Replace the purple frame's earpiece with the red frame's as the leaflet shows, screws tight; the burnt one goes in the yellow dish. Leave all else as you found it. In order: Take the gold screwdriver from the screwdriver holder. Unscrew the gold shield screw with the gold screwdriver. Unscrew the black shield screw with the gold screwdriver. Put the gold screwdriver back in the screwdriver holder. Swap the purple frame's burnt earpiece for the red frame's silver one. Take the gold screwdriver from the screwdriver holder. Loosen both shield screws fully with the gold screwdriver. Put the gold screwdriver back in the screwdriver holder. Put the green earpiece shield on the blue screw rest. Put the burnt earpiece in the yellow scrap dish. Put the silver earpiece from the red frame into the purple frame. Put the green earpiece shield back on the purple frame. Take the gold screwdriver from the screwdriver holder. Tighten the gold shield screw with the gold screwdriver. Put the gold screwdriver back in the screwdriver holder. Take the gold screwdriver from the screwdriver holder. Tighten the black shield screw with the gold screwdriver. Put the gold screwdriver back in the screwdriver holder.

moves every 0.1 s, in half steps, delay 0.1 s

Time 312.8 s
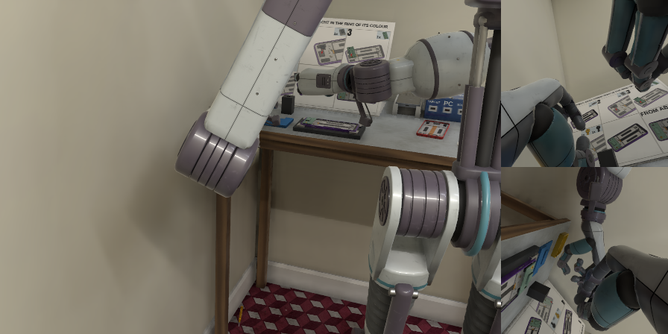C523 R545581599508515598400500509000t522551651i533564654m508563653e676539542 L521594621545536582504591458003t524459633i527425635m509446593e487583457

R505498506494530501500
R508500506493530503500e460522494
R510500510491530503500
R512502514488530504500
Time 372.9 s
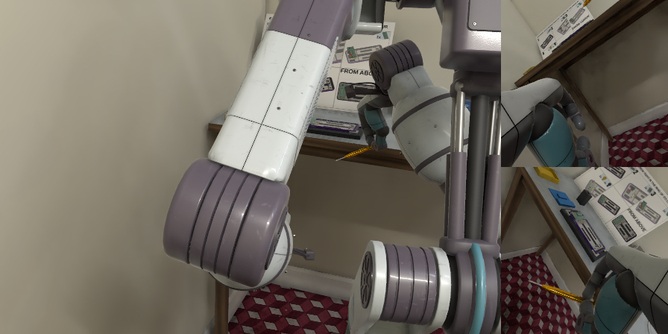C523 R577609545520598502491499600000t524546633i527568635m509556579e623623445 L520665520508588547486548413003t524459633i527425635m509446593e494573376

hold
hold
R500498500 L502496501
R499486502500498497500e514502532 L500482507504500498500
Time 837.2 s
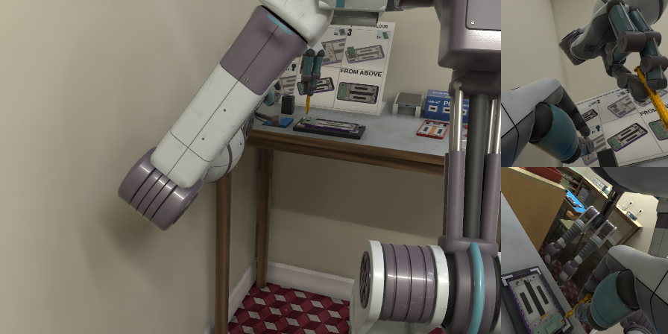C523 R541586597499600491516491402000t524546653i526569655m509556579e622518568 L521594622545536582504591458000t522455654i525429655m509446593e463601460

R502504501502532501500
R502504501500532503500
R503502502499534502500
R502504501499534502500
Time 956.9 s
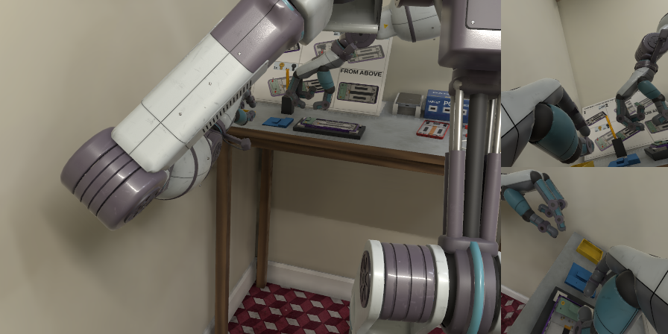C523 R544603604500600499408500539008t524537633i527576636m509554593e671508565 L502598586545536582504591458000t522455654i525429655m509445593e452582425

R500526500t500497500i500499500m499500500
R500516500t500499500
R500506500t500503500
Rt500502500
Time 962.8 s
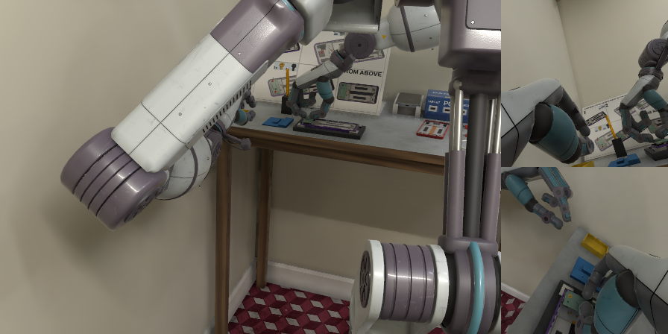C523 R543609604500600499408500539000t524543633i528570635m509555581e670513565 L502598586545536582504591458000t522455654i525429655m509445593e452582425

hold
hold
R500498500
R500496500
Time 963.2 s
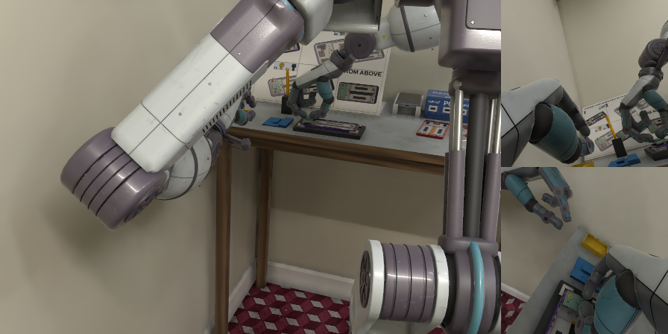C523 R543609604500600499408500539000t524543633i528570635m509555581e670513565 L502598586545536582504591458000t522455654i525429655m509445593e452582425

R500496500
R500496500
R500492500
R500490500
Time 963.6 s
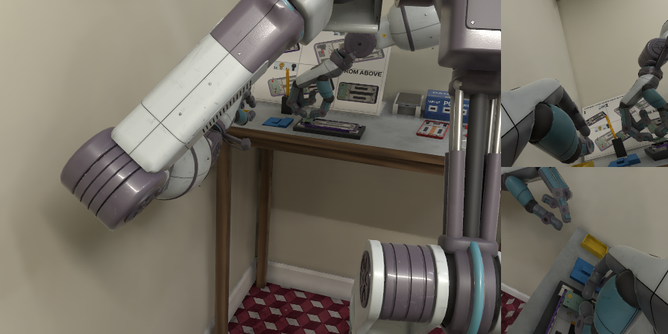C523 R543608604500600499408500539000t524543633i528570635m509555581e670512565 L502598586545536582504591458000t522455654i525429655m509445593e452582425

R500490500
R501490498
R500490500
R500492500
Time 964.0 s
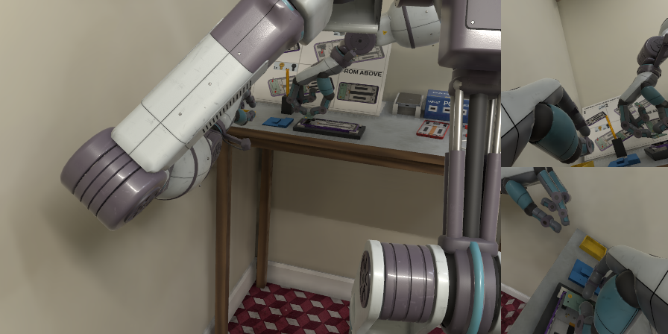C523 R543606604500600499408500539000t524543633i528570635m509555581e670511564 L502598586545536582504591458000t522455654i525429655m509445593e452582425

hold
R500498500t501504499i500497498
hold
hold
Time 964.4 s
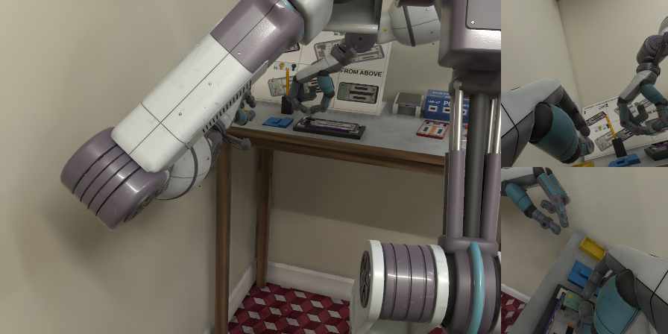C523 R543605604500600499408500539000t524543633i528570635m509555581e670510564 L502598586545536582504591458000t522455654i525429655m509445593e452582425

R495502504e492494504
R491502506
R487500505500502500500
R485498507499502502500
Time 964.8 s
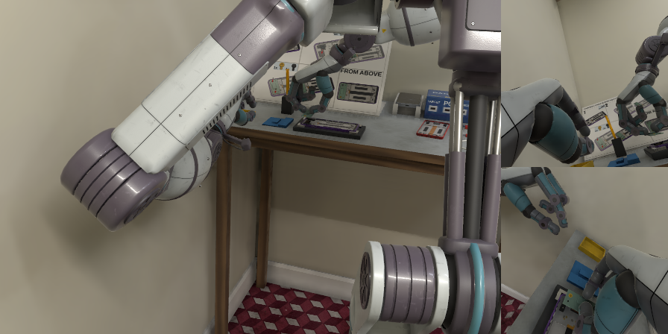C523 R543605605500600499408500539000t524543634i527570635m509555581e669510565 L502598586545536582504591458000t522455654i525429655m509445593e452582425

R485500507499502502500
R485502507499502502500
R484500509499502502500
R483500507499504502500
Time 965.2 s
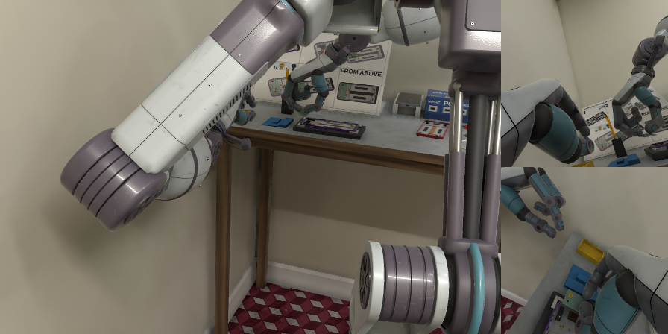C523 R539605606499600498408499540000t524543634i527570635m509555581e666511566 L502598586545536582504591458000t522455654i525429655m509445593e452582425

R481500509
R481500509500502500500
R481500509500502500500
R481500509499502502500
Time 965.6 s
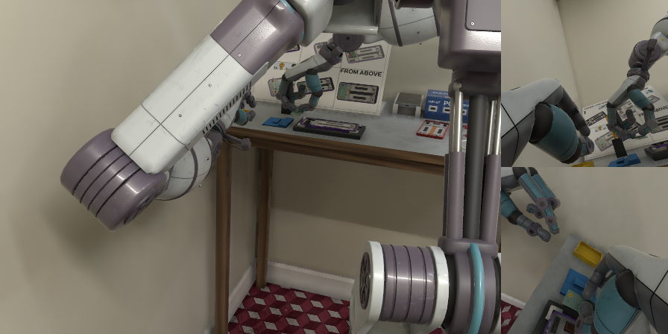C523 R535605608498600498409499542000t524543634i527570635m509555581e663512567 L502598586545536582504591458000t522455654i525429655m509445593e452582425

R481502509497502500500
R480504511499504502500
R479506510499504502500
R480506508
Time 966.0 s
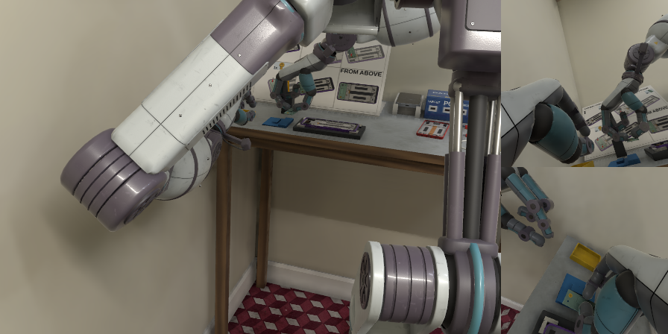C523 R531605610497600496410499544000t524543634i527570635m509555581e659513567 L502598586545536582504591458000t522455654i525429655m509445593e452582425

R481506509500502500500
R483508507499502502500
R483510507499502502500
R484510506
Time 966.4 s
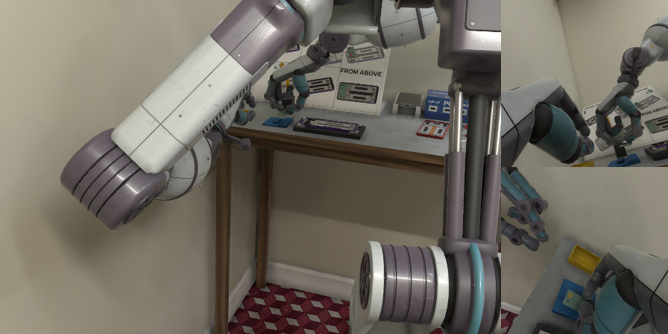C523 R527607612497600495411499545000t524543634i527570635m509555581e654515568 L502598586545536582504591458000t522455654i525429655m509445593e452582425

R485510507500502500500
R488510506
R488510504
R489510505499502502500
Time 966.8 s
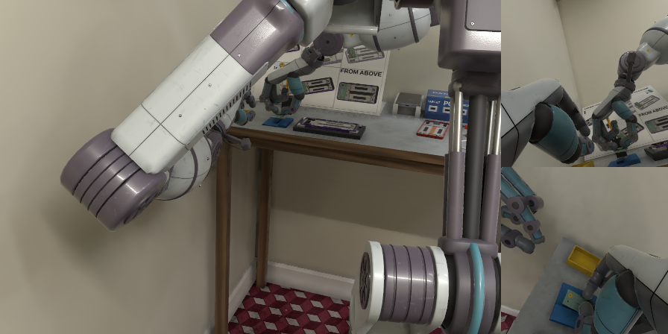C523 R524609613497600495411499546000t524543634i527570635m509555581e651517568 L502598586545536582504591458000t522455654i525429655m509445593e452582425

R491512503
R493510503
hold
hold
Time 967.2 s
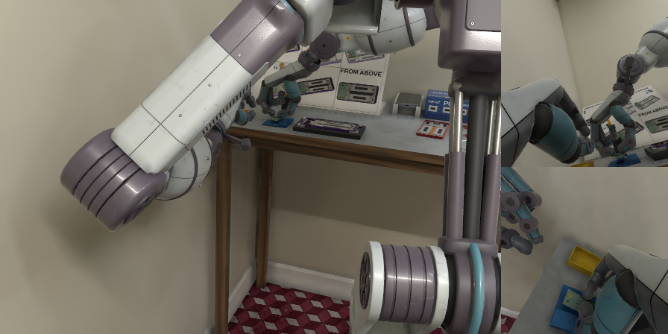C523 R522611614496600494412499547000t524543634i527570635m509555581e648519568 L502598586545536582504591458000t522455654i525429655m509445593e452582425

R500500500
hold
hold
R500502500
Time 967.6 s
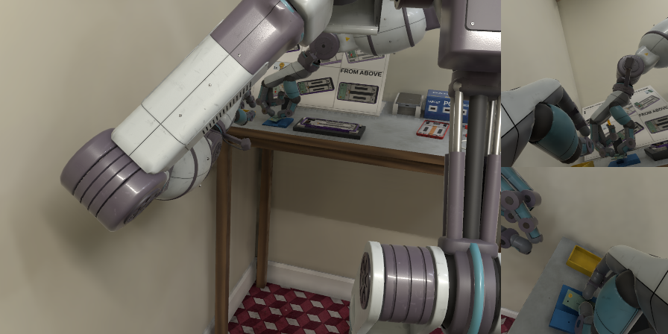C523 R522611614496600494412499547000t524543634i527570635m509555581e648519568 L502598586545536582504591458000t522455654i525429655m509445593e452582425

R500504500500500497500
R502504501498500496500
R502504501498500496500
R500504500499500494500
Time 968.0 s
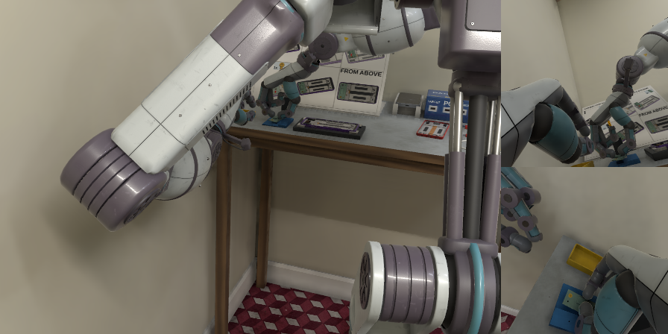C523 R522612614498600493412501547000t524543634i527570635m509555581e648519568 L502598586545536582504591458000t522455654i525429655m509445593e452582425

R498504499
R500502500500500497500
R502504501500500497500
R502504501500500497500
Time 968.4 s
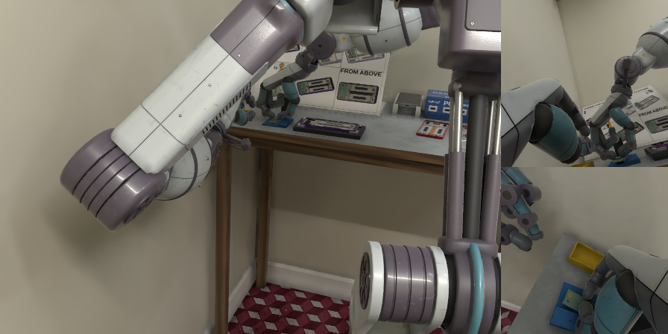C523 R522613614500600493412504547000t524543634i527570635m509555581e646519568 L502598586545536582504591458000t522455654i525429655m509445593e452582425

hold
R500504503498500499500
hold
hold
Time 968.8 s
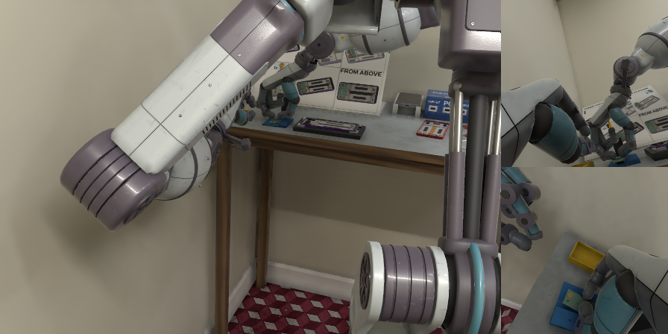C523 R522613614501600492412505547000t524543633i527570635m509555581e645519568 L502598586545536582504591458000t522455654i525429655m509445593e452582425

hold
hold
hold
hold
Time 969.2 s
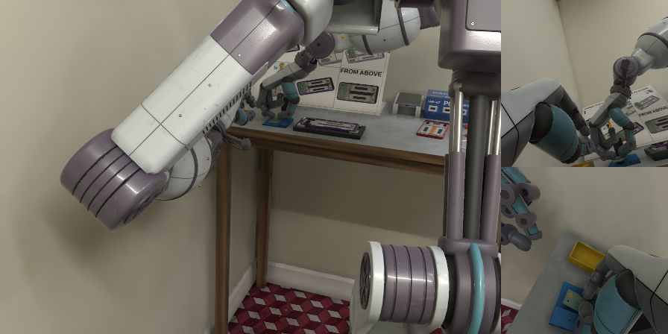C523 R522613614501600492412505547000t524543633i527570635m509555581e645519568 L502598586545536582504591458000t522455654i525429655m509445593e452582425

R500506500
Rt500503499i500498499
Rt500501500i500499500
Rt500499500i500501500
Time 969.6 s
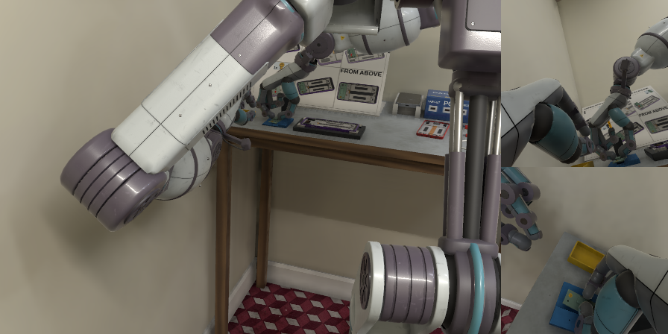C523 R522613614501600492412505547000t524543633i527570634m509555581e645519568 L502598586545536582504591458000t522455654i525429655m509445593e452582425

hold
hold
R500502500
R500498500
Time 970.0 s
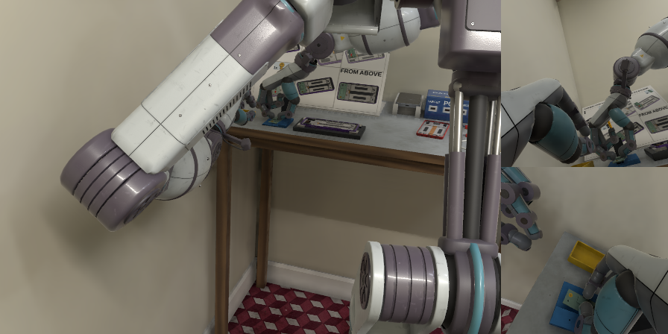C523 R522613614501600492412505547000t524543633i527571634m509555581e645519568 L502598586545536582504591458000t522455654i525429655m509445593e452582425

R500494500t500499501
R500490500m500500501
R500488500t500501500i500502501m500499506
R502488501t500501500m500500507
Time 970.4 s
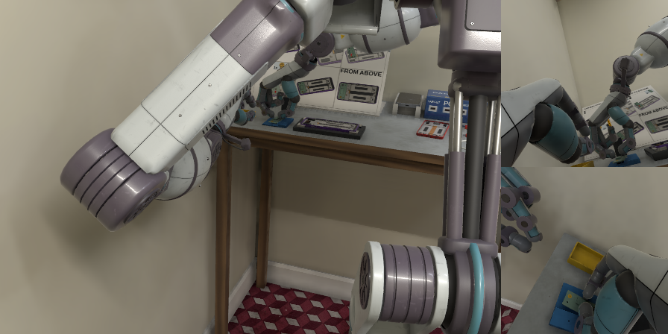C523 R522612614502600492412505547000t524542634i527571634m509555581e645518568 L502598586545536582504591458000t522455654i525429655m509445593e452582425

R502492501m499500508
Rm499500506
Rm500500505
hold
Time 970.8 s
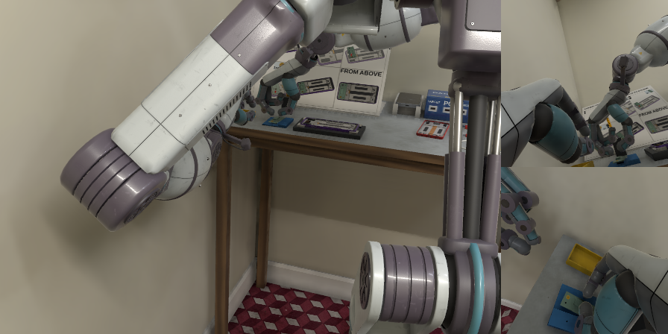C523 R522610614501600492412505547000t524543634i527573635m508554591e646517569 L502598586545536582504591458000t522455654i525429655m509445593e452582425

R501498498
R505492496
R511486495502498501500
R513484495503498502500e520482499
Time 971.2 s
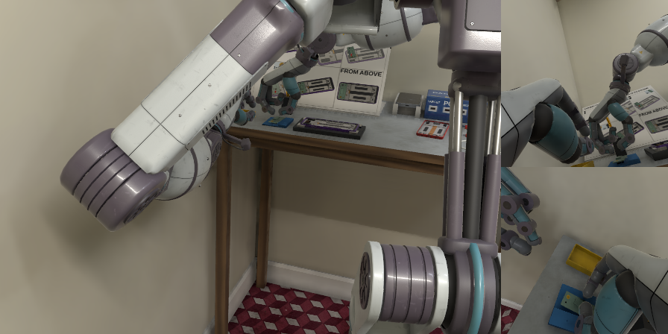C523 R523609614501600492412505547000t524543634i527573635m509554593e646517569 L502598586545536582504591458000t522455654i525429655m509445593e452582425

R515486493502498504500
R519488491504496505500
R522494489504496505500
R525496488504496505500
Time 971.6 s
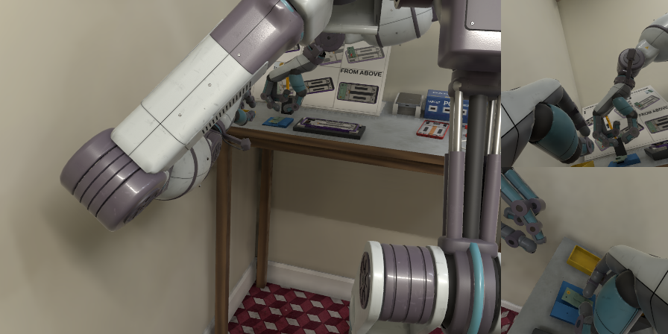C523 R526606612499600495411501545000t524543634i527573635m509554593e652514568 L502598586545536582504591458000t522455654i525429655m509445593e452582425

R531498487504496505500
R531498487505496506500
R529498486505496506500
R528500485505496506500
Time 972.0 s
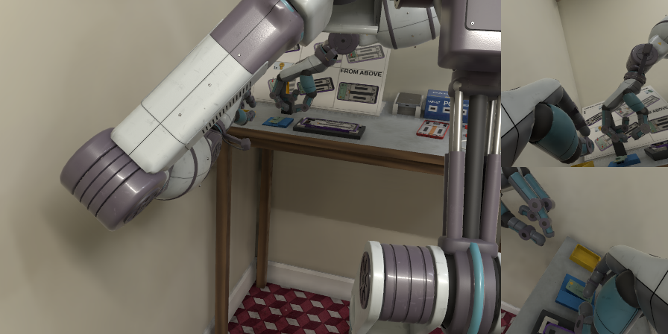C523 R533606609494600499409495542000t524543634i527573635m509554593e661514567 L502598586545536582504591458000t522455654i525429655m509445593e452582425

R528500485505496506500
R528502488504496505500
R525502488502496504500
R524508490502498504500
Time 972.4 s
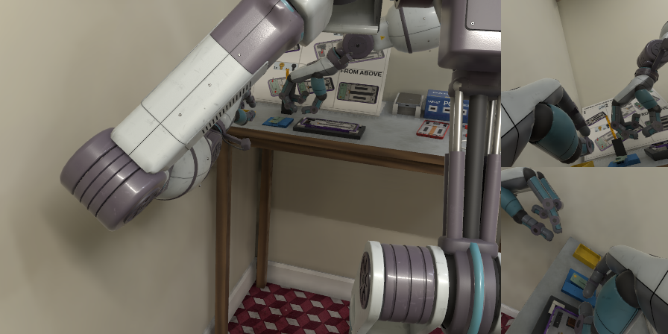C523 R538606607490599503409490539000t524543634i527573635m509554593e669515565 L502598586545536582504591458000t522455654i525429655m509445593e452582425

R521512490503498502500
R520514492502498501500e519502494
R516510491500498503500
R508508496
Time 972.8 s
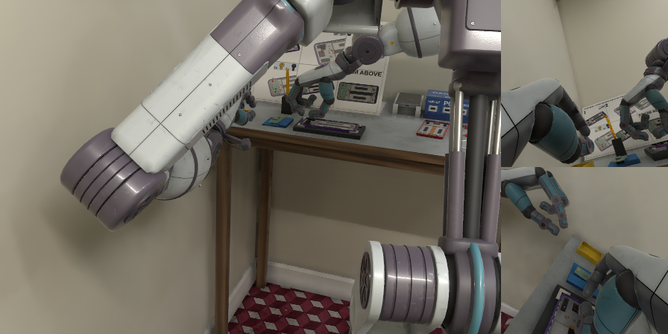C523 R543608605488599504408487537000t524543634i527573635m509554593e675516563 L502598586545536582504591458000t522455654i525429655m509445593e452582425

R503504500
hold
R500500500
hold
R500502500
R501506498
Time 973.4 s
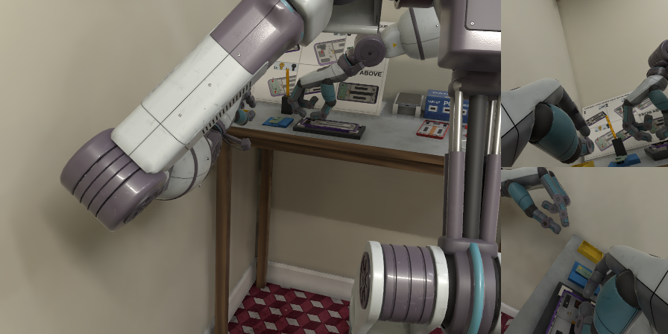C523 R543609604488599504408487537000t524543634i527573635m509554593e676517562 L502598586545536582504591458000t522455654i525429655m509445593e452582425

R501508498
R501508498
hold
R501504498
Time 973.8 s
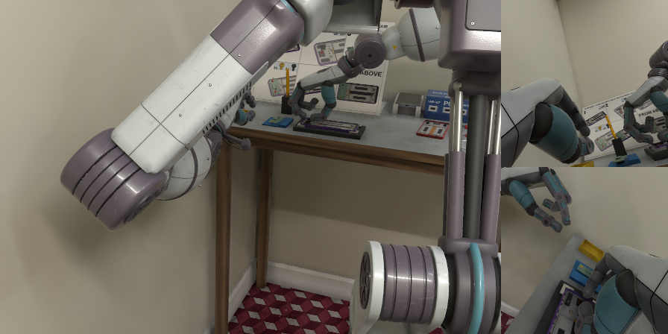C523 R544610604488599504408487537000t524543634i527573635m509554593e676518562 L502598586545536582504591458000t522455654i525429655m509445593e452582425

hold
hold
hold
R499502502
hold
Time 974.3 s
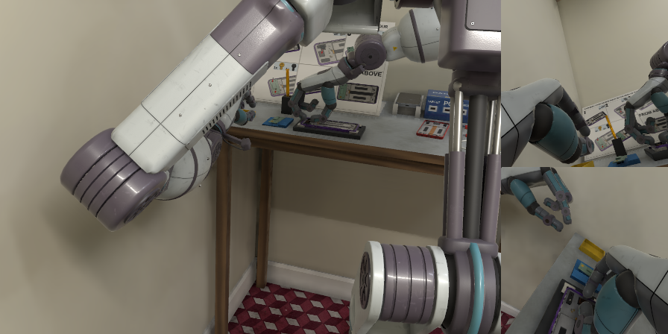C523 R544610604488599504408487537000t524543634i527573635m509554593e676518562 L502598586545536582504591458000t522455654i525429655m509445593e452582425

R502502501
R502502501
Rt500504500i500497501
Rt500505500i500496501
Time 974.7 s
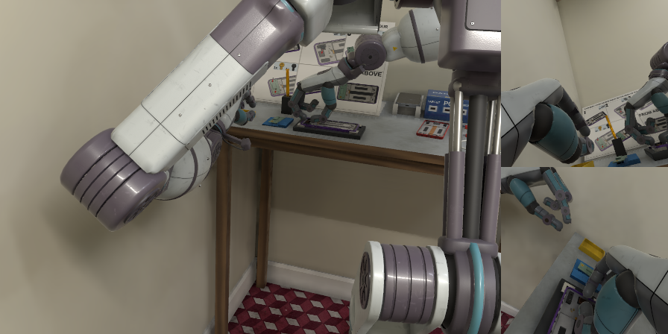C523 R544611604487599504408487537000t524543634i527573635m509554593e676519562 L502598586545536582504591458000t522455654i525429655m509445593e452582425

Rt500505500i500495501
Rt500500499i501495500
R500504500t500501498i500499499
Rt500504497i500498498m500500497
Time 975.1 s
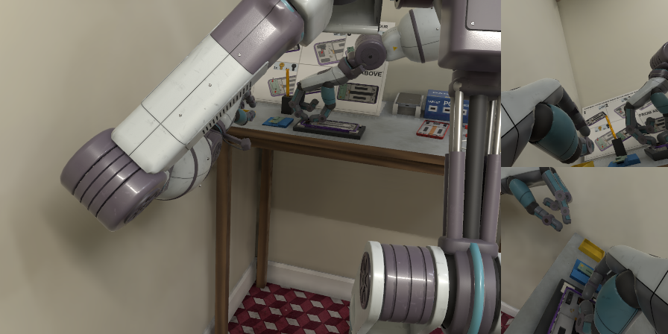C523 R544610604487599504408487537000t524546634i527569636m509554593e676518562 L502598586545536582504591458000t522455654i525429655m509445593e452582425

Rm500499496
hold
Ri500499500m500500496
Ri500499500m500500496
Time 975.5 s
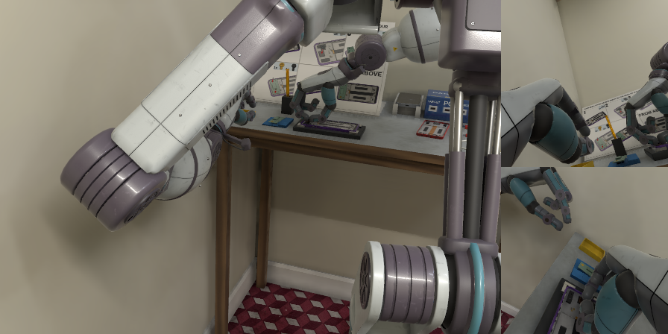C523 R544611604487599504408487537000t524547633i528567634m509554589e676519562 L502598586545536582504591458000t522455654i525429655m509445593e452582425

Rm500500496
Rm500500496
Rm500500496
Rm500500499
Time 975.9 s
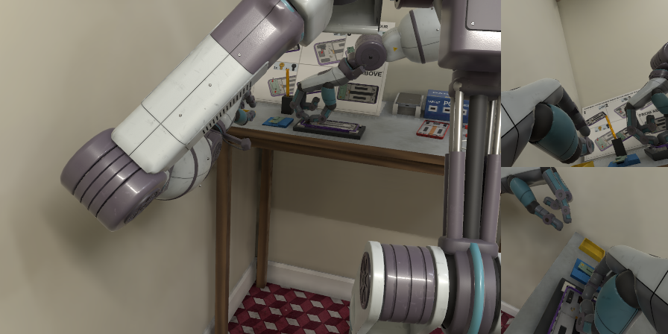C523 R544611604488599504408487537000t524547633i528566634m509554584e676519562 L502598586545536582504591458000t522455654i525429655m509445593e452582425

Rt500499500i499504501m500500504
Rt500496500i499507501m500500508
Rt500495501i499508502m500500504
Ri499507501m500500503
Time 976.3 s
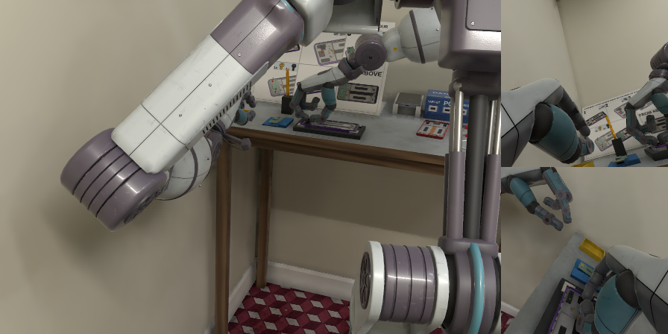C523 R544611604487599504408487537000t524546633i527569634m509554587e676519562 L502598586545536582504591458000t522455654i525429655m509445593e452582425

Ri499506501m499501504
Rt500499500i499505501
hold
R500500500m500500501
